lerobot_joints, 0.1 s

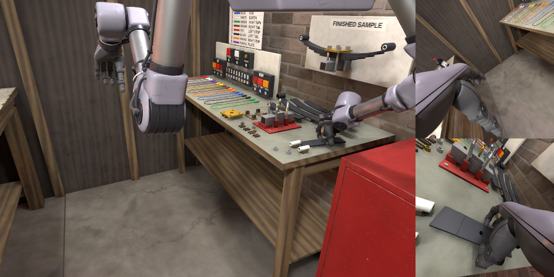R joints -37 22 92 -21 -28 60, 226 -445 864, -2 -5 -100, 89 -45 0, 25, tips 14 18 109, 23 71 109, 5 45 63, -12 43 56, -28 40 51. L joints 1 9 129 7 -93 6, 439 298 1143, 0 0 -100, -100 0 0, 96, tips 15 12 123, 26 -105 124, 5 -106 125, -16 -106 122, -40 -102 103. Torso joints 758. Base. Camera -473 443 1353, 81 -41 -41, -45 -89 -1
{"right_j1.pos": -37.4, "right_j2.pos": 21.5, "right_j3.pos": 91.9, "right_j4.pos": -21.5, "right_j5.pos": -28.0, "right_j6.pos": 60.3, "right_grip.pos": 26, "right_thumb_x.pos": 14.0, "right_thumb_y.pos": 18.2, "right_thumb_z.pos": 108.7, "right_index_x.pos": 23.1, "right_index_y.pos": 70.6, "right_index_z.pos": 109.4, "right_middle_x.pos": 5.0, "right_middle_y.pos": 45.1, "right_middle_z.pos": 63.0, "right_ring_x.pos": -11.8, "right_ring_y.pos": 42.9, "right_ring_z.pos": 56.1, "right_little_x.pos": -27.6, "right_little_y.pos": 39.5, "right_little_z.pos": 51.0, "left_j1.pos": 0.6, "left_j2.pos": 9.2, "left_j3.pos": 129.4, "left_j4.pos": 7.4, "left_j5.pos": -92.6, "left_j6.pos": 5.9, "left_grip.pos": 100, "left_thumb_x.pos": 15.0, "left_thumb_y.pos": 12.0, "left_thumb_z.pos": 123.1, "left_index_x.pos": 25.9, "left_index_y.pos": -105.4, "left_index_z.pos": 124.4, "left_middle_x.pos": 5.0, "left_middle_y.pos": -106.2, "left_middle_z.pos": 125.3, "left_ring_x.pos": -16.1, "left_ring_y.pos": -106.3, "left_ring_z.pos": 121.7, "left_little_x.pos": -39.7, "left_little_y.pos": -102.0, "left_little_z.pos": 103.2, "t1.pos": 757.6, "forward.pos": 0.0, "left.pos": 0.0, "turn_left.pos": 0.0}

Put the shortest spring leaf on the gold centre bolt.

{"right_j1.pos": -37.8, "right_j2.pos": 20.9, "right_j3.pos": 93.8, "right_j4.pos": -24.3, "right_j5.pos": -31.0, "right_j6.pos": 60.4, "right_grip.pos": 10, "right_thumb_x.pos": 18.2, "right_thumb_y.pos": 40.5, "right_thumb_z.pos": 102.0, "right_index_x.pos": 21.1, "right_index_y.pos": 50.1, "right_index_z.pos": 99.7, "right_middle_x.pos": 5.0, "right_middle_y.pos": 45.2, "right_middle_z.pos": 62.8, "right_ring_x.pos": -11.7, "right_ring_y.pos": 43.0, "right_ring_z.pos": 56.1, "right_little_x.pos": -27.2, "right_little_y.pos": 38.7, "right_little_z.pos": 51.5, "left_j1.pos": 0.6, "left_j2.pos": 9.2, "left_j3.pos": 129.4, "left_j4.pos": 7.4, "left_j5.pos": -92.6, "left_j6.pos": 5.8, "left_grip.pos": 100, "left_thumb_x.pos": 15.0, "left_thumb_y.pos": 12.0, "left_thumb_z.pos": 123.1, "left_index_x.pos": 25.9, "left_index_y.pos": -105.4, "left_index_z.pos": 124.4, "left_middle_x.pos": 5.0, "left_middle_y.pos": -106.2, "left_middle_z.pos": 125.3, "left_ring_x.pos": -16.1, "left_ring_y.pos": -106.3, "left_ring_z.pos": 121.7, "left_little_x.pos": -39.7, "left_little_y.pos": -102.0, "left_little_z.pos": 103.2, "t1.pos": 757.8, "forward.pos": 0.0, "left.pos": 0.0, "turn_left.pos": 0.0}
